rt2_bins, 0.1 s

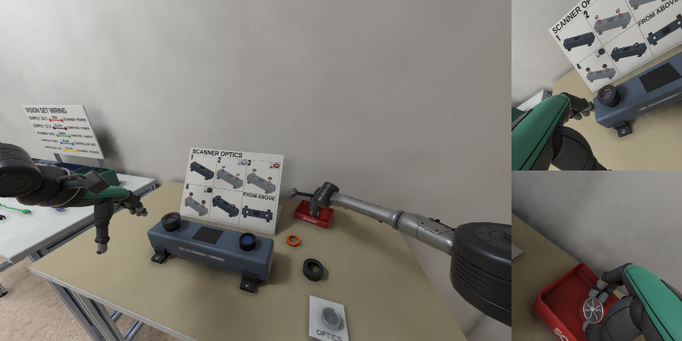R 770 -171 25, 21 -4 -98, 96 -19 21, 33, tips 14 23 124, 24 70 126, 6 71 125, -10 43 56, -22 41 51. L 442 354 193, 0 0 -100, -100 0 0, 96, tips 15 12 123, 21 -106 124, 4 -106 125, -13 -107 122, -28 -104 102. Base. Camera 159 10 476, 91 10 -40, 10 -100 -1

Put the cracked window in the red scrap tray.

0 128 128 132 128 128 129 162 128 128 128 128 129 128 128 128 128 128 128 128 128 128 128 128 128 128 128 128 128 0 128 128 128 128 128 128 128 128 128 128 128 128 128 128 128 128 128 128
